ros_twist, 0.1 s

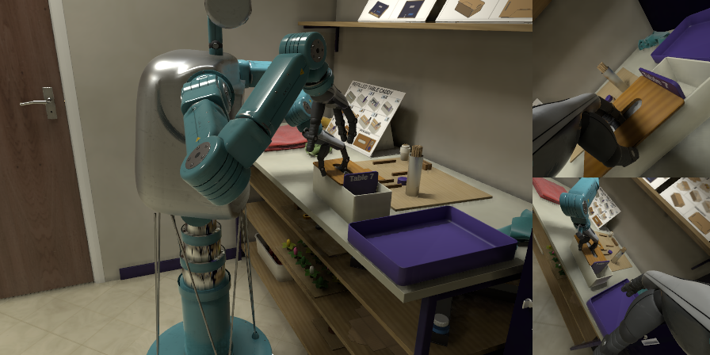R 338 -314 1123, 0 0 -100, 77 64 -1, 96, tips 15 -12 123, 21 106 124, 4 106 125. L 415 52 927, 6 3 -100, -96 -27 -6, 43, tips 15 -17 124, 21 -74 125, 4 -74 126. Base. Camera 187 -1226 1375, 1 94 -34, 100 -2 0

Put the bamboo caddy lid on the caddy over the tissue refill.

right_twist: {linear: {x: 0.000, y: 0.000, z: 0.000}, angular: {x: 0.00, y: 0.00, z: 0.00}}
right_gripper: {position: 0.096}
right_thumb: {thumb_x: 0.000, thumb_y: 0.000, thumb_z: 0.000}
right_index: {index_x: 0.000, index_y: 0.000, index_z: 0.000}
right_middle: {middle_x: 0.000, middle_y: 0.000, middle_z: 0.000}
left_twist: {linear: {x: 0.006, y: 0.003, z: -0.012}, angular: {x: 0.00, y: 0.14, z: 0.00}}
left_gripper: {position: 0.028}
left_thumb: {thumb_x: 0.000, thumb_y: 0.000, thumb_z: 0.000}
left_index: {index_x: 0.000, index_y: 0.000, index_z: 0.000}
left_middle: {middle_x: 0.000, middle_y: 0.000, middle_z: 0.000}
cmd_vel: {linear: {x: 0.000, y: 0.000}, angular: {z: 0.00}}
